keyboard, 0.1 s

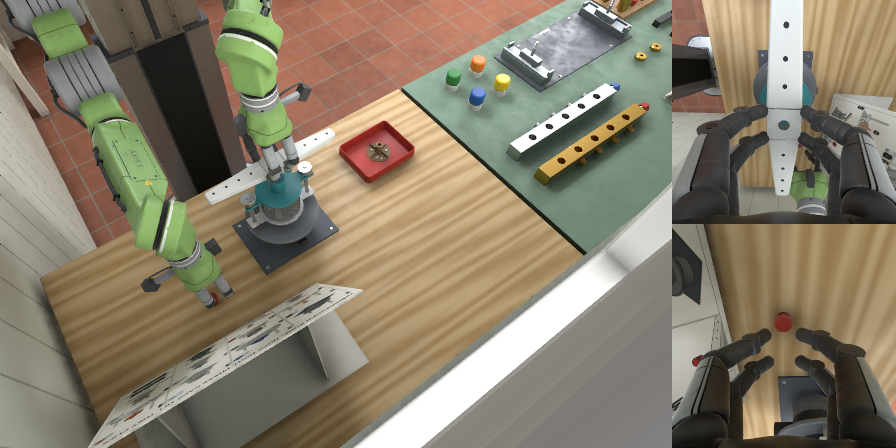R -244 844 373, 8 100 5, -58 1 81, 25, tips 19 -21 147, 18 21 147, -18 21 147, -18 -20 147. L -119 664 537, 0 100 0, 58 0 -82, 34, tips 18 25 146, 18 -25 146, -18 -25 146, -18 25 146. Base. Camera 901, 0 85 52, 100 0 0

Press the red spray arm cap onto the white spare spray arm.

L> x15
